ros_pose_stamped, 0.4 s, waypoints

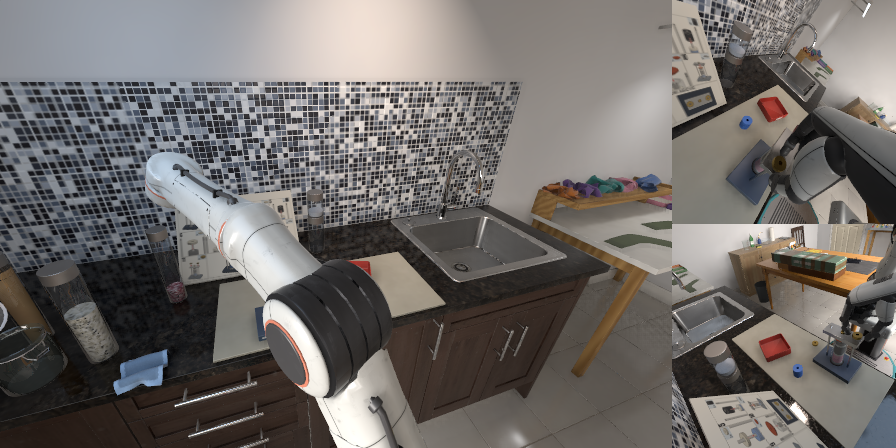R 629 191 197, -1 0 -100, 27 -96 0, 21, tips 22 37 177, 21 97 179, 9 61 105, -14 58 93, -30 55 84. Camera 31 137 618, 86 -20 -46, -23 -97 0
pose: {position: {x: 0.6287, y: 0.1911, z: 0.1975}, orientation: {x: -0.991, y: -0.137, z: 0.003, w: 0.001}}
gripper: {position: 0.0206}
thumb: {thumb_x: 0.0219, thumb_y: 0.0372, thumb_z: 0.1766}
index: {index_x: 0.0215, index_y: 0.0969, index_z: 0.1786}
middle: {middle_x: 0.0093, middle_y: 0.0611, middle_z: 0.1049}
ring: {ring_x: -0.0140, ring_y: 0.0576, ring_z: 0.0934}
little: {little_x: -0.0299, little_y: 0.0551, little_z: 0.0843}

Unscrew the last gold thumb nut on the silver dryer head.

pose: {position: {x: 0.6285, y: 0.1907, z: 0.1966}, orientation: {x: -0.991, y: -0.137, z: 0.003, w: 0.001}}
gripper: {position: 0.0144}
thumb: {thumb_x: 0.0209, thumb_y: 0.0422, thumb_z: 0.1766}
index: {index_x: 0.0216, index_y: 0.0924, index_z: 0.1783}
middle: {middle_x: 0.0092, middle_y: 0.0610, middle_z: 0.1044}
ring: {ring_x: -0.0140, ring_y: 0.0576, ring_z: 0.0929}
little: {little_x: -0.0297, little_y: 0.0550, little_z: 0.0842}
